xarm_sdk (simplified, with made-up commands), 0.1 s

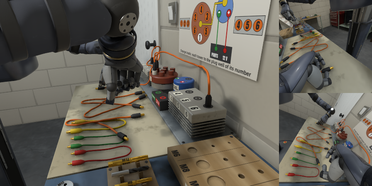R 390 -308 144, -16 6 -99, 34 94 0, 12, tips 17 28 107, 17 66 108, 6 43 74, -10 40 66, -22 39 60. L 352 183 19, -44 6 -90, 21 98 -3, 13, tips 18 -27 106, 17 -67 107, 7 -44 74, -10 -40 66, -21 -40 59. Base. Camera 372 -721 321, 18 91 -37, 98 -21 -6
right.set_servo_cartesian([389.9, -308.2, 144.1, 180.0, -9.9, 160.2])
right.set_gripper_position(108)
right.move_thumb(17.3, 27.7, 106.7)
right.move_index(17.3, 66.4, 107.9)
right.move_middle(6.3, 43.4, 74.0)
right.move_ring(-9.8, 40.3, 65.7)
right.move_little(-21.7, 38.9, 59.6)
left.set_servo_cartesian([352.1, 183.3, 19.3, -178.0, -26.3, 167.2])
left.set_gripper_position(114)
left.move_thumb(17.8, -27.2, 106.5)
left.move_index(17.3, -66.6, 107.4)
left.move_middle(6.6, -43.6, 73.9)
left.move_ring(-9.9, -40.3, 66.1)
left.move_little(-20.9, -39.6, 59.3)
base.move(0.0, 0.0, 0.0)

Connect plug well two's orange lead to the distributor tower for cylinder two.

right.set_servo_cartesian([390.1, -308.2, 144.1, 180.0, -9.9, 160.2])
right.set_gripper_position(111)
right.move_thumb(17.3, 27.6, 106.8)
right.move_index(17.1, 66.1, 107.7)
right.move_middle(6.3, 43.2, 73.9)
right.move_little(-21.5, 38.9, 59.7)
left.set_servo_cartesian([351.3, 182.3, 5.1, -178.1, -25.9, 166.8])
left.set_gripper_position(116)
left.move_thumb(17.8, -27.3, 106.5)
left.move_index(16.8, -66.9, 107.3)
left.move_middle(6.6, -43.3, 73.8)
left.move_ring(-9.9, -40.3, 66.3)
left.move_little(-20.7, -39.6, 59.3)
